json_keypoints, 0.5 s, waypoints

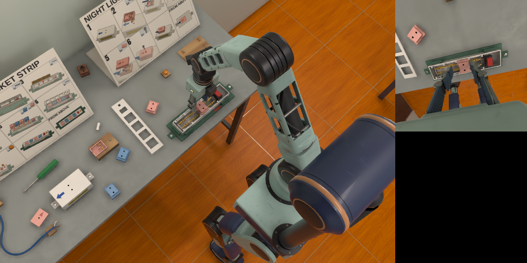R 442 -28 81, 0 0 -100, 2 -100 0, 50. Base. Camera 26 489 1467, 23 -29 -93, -69 -72 6
{"arm": {"points": [441.4, -28.8, 200.8, 441.1, 6.7, 80.9, 442.7, -63.4, 80.7]}, "base": [0.0, 0.0, 0.000]}

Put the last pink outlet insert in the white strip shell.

{"arm": {"points": [555.4, 82.2, 192.7, 538.5, 112.6, 72.6, 572.3, 51.2, 72.8]}, "base": [0.1, 0.0, 0.000]}
